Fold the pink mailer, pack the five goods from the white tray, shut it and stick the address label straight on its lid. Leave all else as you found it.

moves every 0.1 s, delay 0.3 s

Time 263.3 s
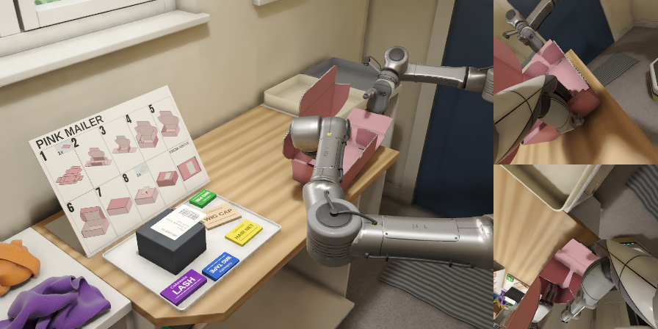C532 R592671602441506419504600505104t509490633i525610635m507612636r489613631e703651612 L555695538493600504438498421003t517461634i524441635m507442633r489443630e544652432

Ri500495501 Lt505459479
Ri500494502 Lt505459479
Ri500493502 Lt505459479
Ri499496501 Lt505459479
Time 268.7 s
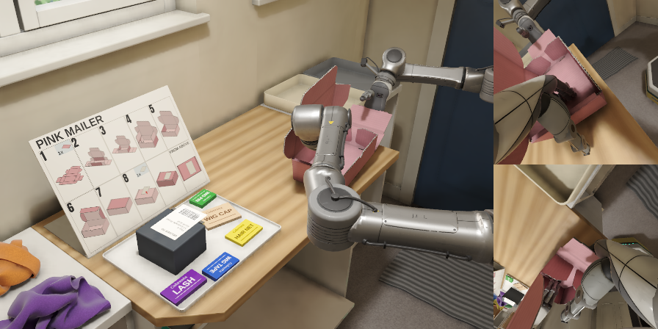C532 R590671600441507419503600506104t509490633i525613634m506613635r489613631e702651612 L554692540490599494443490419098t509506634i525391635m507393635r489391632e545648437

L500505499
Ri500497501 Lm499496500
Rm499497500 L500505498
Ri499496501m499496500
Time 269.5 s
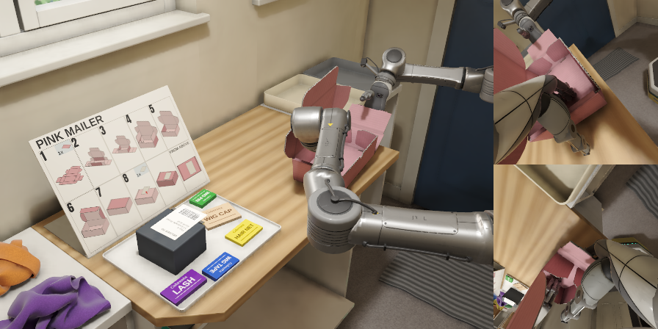C532 R590671600441507419504600506104t509490633i525613635m507613635r489613631e702651612 L554693540491599495442491419099t509506634i525391635m507392635r489391632e545649437

Ri500495501 L500503499499500500500
Ri499494501 L500504499500500500500
Ri499494502 L500506499m499494500
Ri499492502m500498500 L500508499
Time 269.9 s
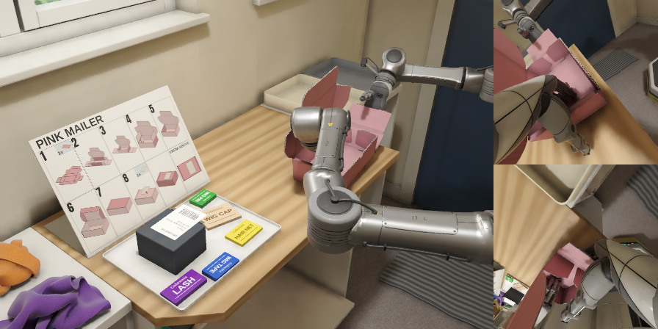C532 R590671600441507419503600506104t509490633i525611635m507612636r489613631e702651612 L554693540491600496442492419098t509506634i525391635m507393635r489391632e545649437

Ri500491502
Rm500499500 L501507499m498493500
Ri500493502m500502500 L501507499
Ri499492502 L500507499
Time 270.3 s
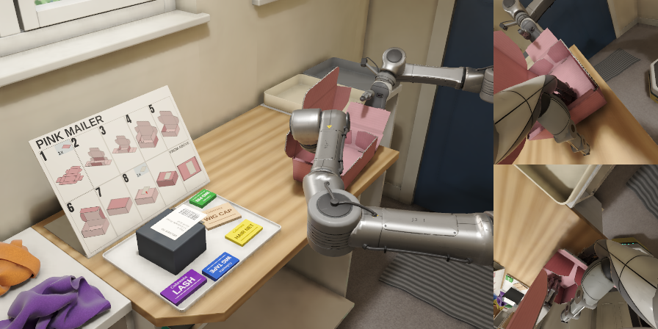C532 R590671600441507419504600506103t509490633i524607636m506610636r489613631e702651612 L554694540492600497442493419099t509506634i525391635m507392635r489391632e544650436

L500506499
Ri499495501 L501507499
L501508499
Ri500498500 Lm499494501
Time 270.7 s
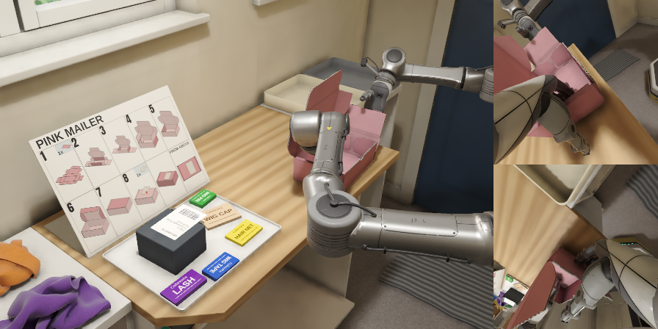C532 R590671600441507419504600506101t509490633i524603637m507612636r489613631e702651612 L554695540492600497442493419099t509506634i525391635m506391635r489391632e544650436

Ri500499500
hold
Ri500499500
Ri500499500
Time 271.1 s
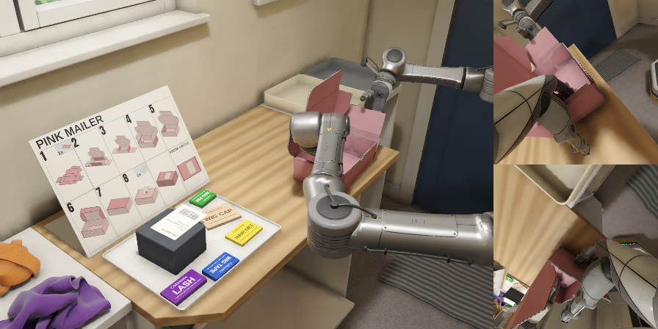C532 R590671600441507419504600506101t509490633i524603637m507612636r489613631e702651612 L554695540492600498442494419099t509506634i525391635m506392635r489391632e544651436

R499499498i500499500 L500508499
R498499498502500499500i500499500 L500509499
R497498496504499497500
R495497494505499496500 Lm499493502
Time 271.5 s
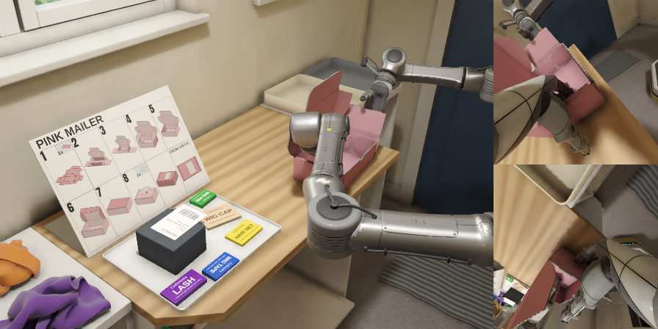C532 R590671600441507419504600506102t509490633i524604637m507612636r489613631e702651612 L554695540492600498442494419099t509506634i525391635m506392635r489391632e544651436

R493497494505499495500i500498501 L500510499
R491498496504499494500i500497501
R488498499502499493500i500499500 Lm499492501
R486500503499500493500
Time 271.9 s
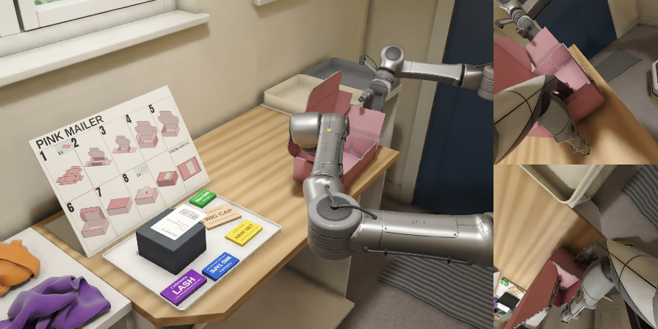C532 R589671598443515419509599512102t509490633i524603637m507612636r489613631e699648612 L554695540492600499442494419099t509506634i525391635m506392635r489391632e544651436

R485501506496500493500
R485502507495500493500 Lm499492501
R485501507495500494500
R485502506495500494500i501497501
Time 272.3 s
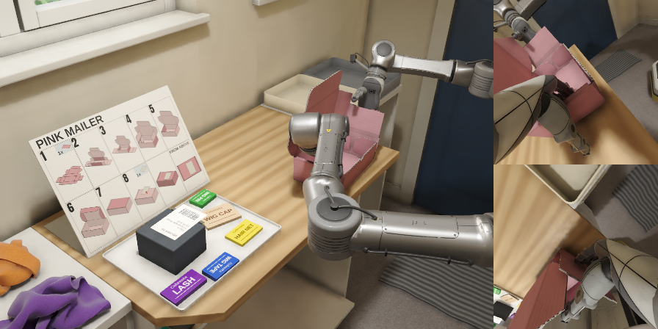C532 R584671599445521419519597512102t509490633i524604637m507612636r489613631e688646611 L554695540492600499442495418099t509506634i525391635m507392635r489391632e544652436

R485502506494501495500
R485501504493501496500
R487501501493501499500i500498500 Lm499492501
R491502496493502502500i500499500 Lm499492501
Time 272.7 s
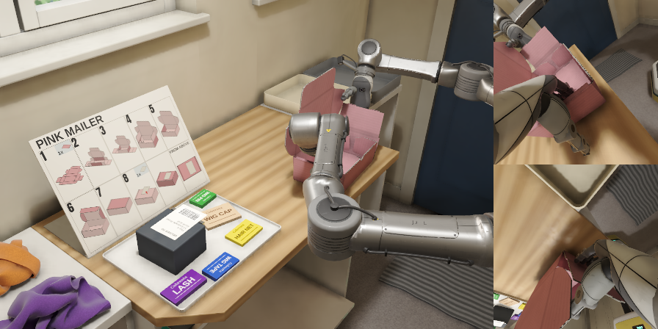C532 R578672602447519417528596504102t509490633i524604637m507612636r489613631e676647608 L554695540492600499442495418099t509506634i525391635m507392635r489391632e544651436

R495502494492503505500
R497503495493503505500
R498502496495502504500t500501500 Lm500493501
R498501496496501503500
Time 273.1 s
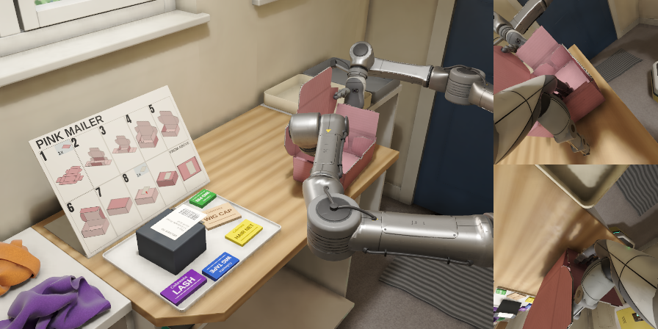C532 R574672602445509417527596493101t509490633i524602637m507612636r489613631e672650607 L554695540492600499442495418099t509506634i525391635m506390635r489391632e544652435

R498500497
R498500498498500501500i500504500 Lm500494501
Ri501505499
Rt500501500i501506499
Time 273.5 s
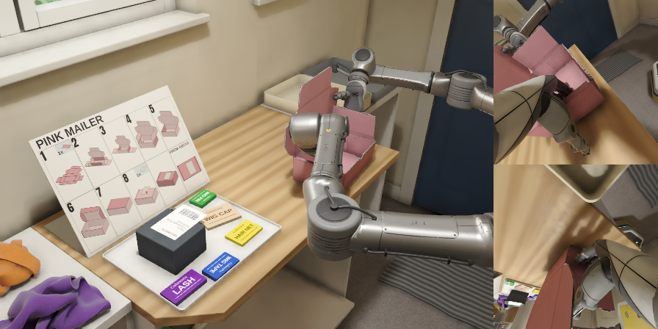C532 R573672601443503418522597488101t509491633i524602637m506612635r489613631e674653607 L554695540492600499443495418099t509507634i525391635m506391635r489391632e544652435

Rt500502500i500506499m500500499
R501500498499500503500t500503501
R506501500498500507500t500502500i500502499
R510502499499500510500m500500501
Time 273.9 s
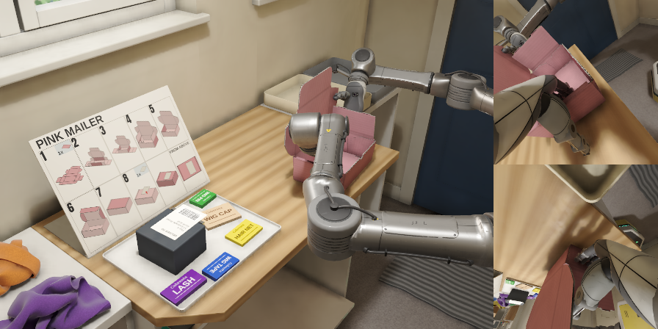C532 R573672601443502418522597487103t509492633i525610636m506613635r489613631e674654607 L554695540492600499443495418099t509507634i525391635m506391635r489391632e544652435

R514502495502500511500
R516501490504500510500t500497500 Lm500495501
R517501488505500509500t499496500
R516500488506500509500
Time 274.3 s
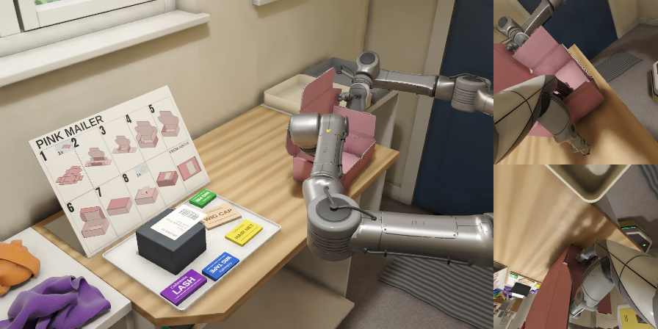C532 R577672600444495417510599488100t509494633i525608636m507613635r489613631e682657609 L554695540493600499443495418100t509507634i525391635m506390635r489391632e544652435

R516500489506500509500m499500501
R516501490505500508500 Lm500495501
R514501491504499506500
R510500493503499505500
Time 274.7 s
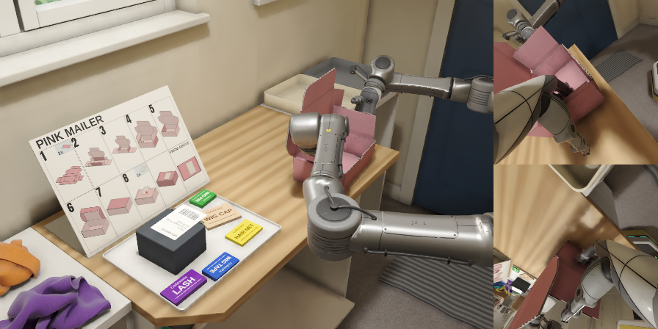C532 R584673595444495417496600497104t509490633i525608636m507613635r489613631e696659611 L554695540493600499443495418099t509507634i525391635m506390635r489391632e544652435

R507499494502500504500e511499500 Lm501496501
R504499496501500503500m499499500
hold
Rm500498500
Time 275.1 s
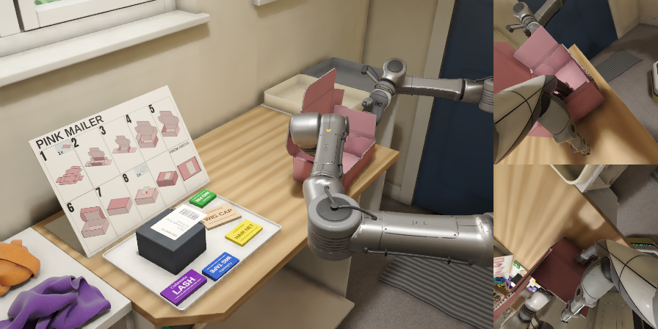C532 R589673592445495417488599502104t509490633i525608636m507614636r489613631e704659612 L554695540492600499443495418099t509507634i525391635m506391635r489391632e544651435

Rm500498500 Lm500496502
hold
R499501499t501505501i500502499m500496500r500496500
R499503498501500500500t501508501i500498499m500493500r500492500
R499504498501500499500t502510500i500496499m500490500r500490500
R498504498501500499500t502510500i500494499m500489500r500490500
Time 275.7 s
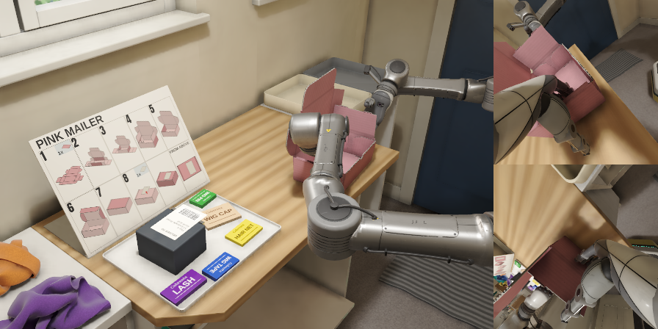C532 R589673592445495417486599503104t509490633i525607636m506613635r489613631e705659612 L554695540492600499443495418099t509507634i525391635m506391635r489391632e544651436

R498504498501500500500t502509500i500492499m500488500r500490500
R499504498502501500500t502510500i500491500m500488500r500490500
R499504498t501505500i500490500m500488500r500494500
R499504498501500499500t501504500i500495500m500495500r500495500
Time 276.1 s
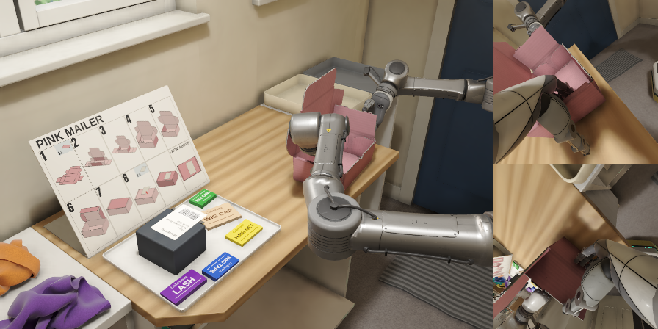C532 R589675592445497417487599504082t511503634i525601636m506603635r489600631e705659612 L554695540492600499443495418099t509507634i525391635m506391635r489391632e544651436

R498504498501500499500t500503500i500496500m500496500r500496500
R498504498502500499500t500507500i500497500 Lm501496502
R498504498504501498500t501519498i500491499m500494499
R498501497507501496500t502525496i499487499m500492499
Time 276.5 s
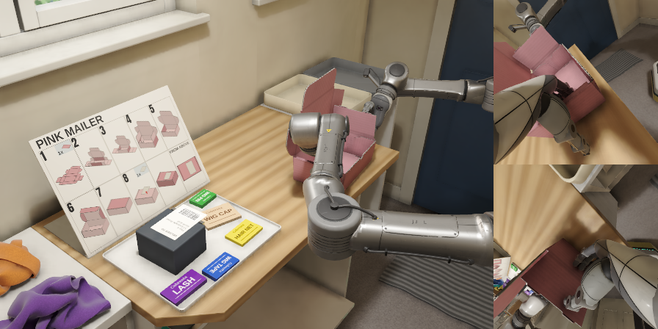C532 R589677592445499417488599507064t512511634i525591635m506591635r489591631e705659612 L554695540492600499443495418099t509507634i525391635m506391635r489391632e544651436

R497498495510502494500t499494500i500503500m500501500
R497497494512502493500t497482501m500504501
R497496494513502493500t496477502
R497497494513502492500t498486500 Lm500496501
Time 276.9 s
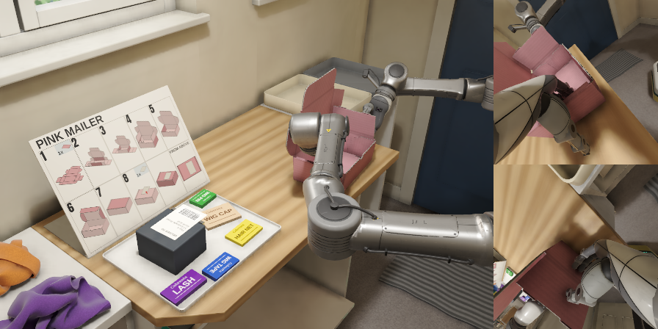C532 R588678591444508418492599515034t516531632i524579635m506584634r489589631e704655612 L554695541492600499443495418099t509507634i525391635m507391636r489391632e544651436

R497498494512502492500t499492500
R497499494512502492500
R497499494513502493500t500499500 L501510498
R497499493513502493500t500502500
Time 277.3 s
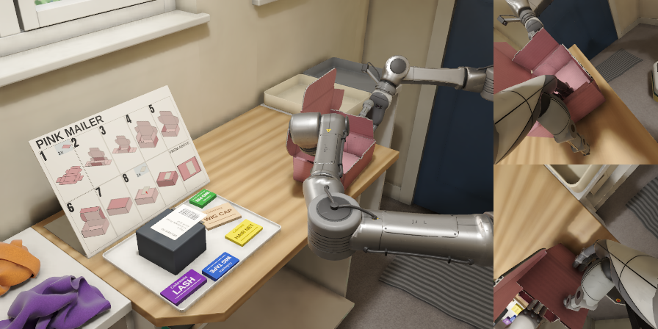C532 R587678589443528423503595532065t511507634i525589635m506589635r489589631e701647612 L554695540492600499443495418099t509507634i525391635m507391635r489391632e544651436

R497499493513503492500t501504500
R497500493513503492500t501505500 Lm501496501
R496501494512502492500t501506500
R496501494512502492500t501506500
